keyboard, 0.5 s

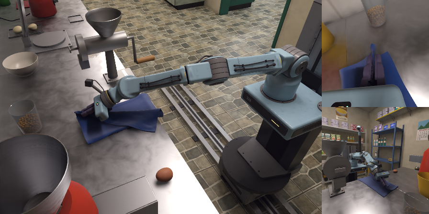R -287 656 693, -87 43 -23, -26 0 97, 4. Base. Camera 711, 0 67 74, 100 0 0

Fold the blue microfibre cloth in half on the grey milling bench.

> a8 f24 w5 q1 j1 x4
